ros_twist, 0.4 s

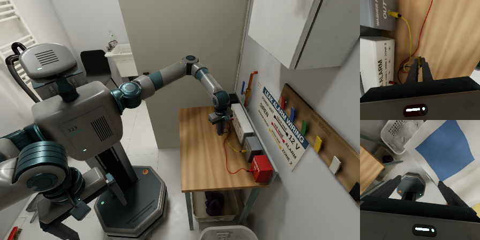R 512 -101 349, 0 0 -100, 0 -100 0, 128. L 390 604 87, 2 8 -100, -33 -94 -8, 12. Base. Camera 816 -8 848, -60 44 -66, 65 76 -8

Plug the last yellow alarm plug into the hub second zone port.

right_twist: {linear: {x: 0.000, y: 0.000, z: 0.000}, angular: {x: 0.00, y: 0.00, z: 0.00}}
right_gripper: {position: 0.128}
left_twist: {linear: {x: 0.013, y: 0.044, z: -0.013}, angular: {x: 0.03, y: -0.14, z: 0.66}}
left_gripper: {position: 0.000}
cmd_vel: {linear: {x: 0.000, y: 0.000}, angular: {z: 0.000}}
